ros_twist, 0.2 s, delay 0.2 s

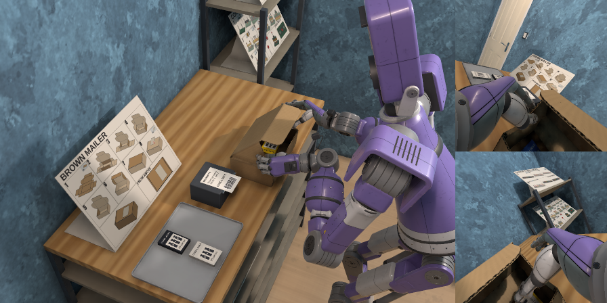R 448 -219 946, 83 38 -40, 47 -87 16, 95, tips 15 -8 124, 21 101 126, 4 102 125, -13 102 121. L 458 11 938, 85 -34 -40, -43 -89 -16, 0, tips 14 -36 124, 21 -53 125, 4 -49 125, -12 -45 121. Base. Camera 66 1130 2067, 30 -66 -68, -91 -41 0

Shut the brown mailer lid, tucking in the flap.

right_twist: {linear: {x: -0.010, y: -0.052, z: 0.035}, angular: {x: -0.13, y: 0.18, z: 0.47}}
right_gripper: {position: 0.095}
right_thumb: {thumb_x: 0.000, thumb_y: 0.000, thumb_z: 0.000}
right_index: {index_x: 0.000, index_y: 0.000, index_z: 0.000}
right_middle: {middle_x: 0.000, middle_y: 0.000, middle_z: 0.000}
right_ring: {ring_x: 0.000, ring_y: 0.000, ring_z: 0.000}
left_twist: {linear: {x: 0.000, y: 0.000, z: 0.000}, angular: {x: 0.00, y: 0.00, z: 0.00}}
left_gripper: {position: 0.000}
left_thumb: {thumb_x: 0.000, thumb_y: 0.000, thumb_z: 0.000}
left_index: {index_x: 0.000, index_y: 0.000, index_z: 0.000}
left_middle: {middle_x: 0.000, middle_y: 0.000, middle_z: 0.000}
left_ring: {ring_x: 0.000, ring_y: 0.000, ring_z: 0.000}
cmd_vel: {linear: {x: 0.000, y: 0.000}, angular: {z: 0.00}}
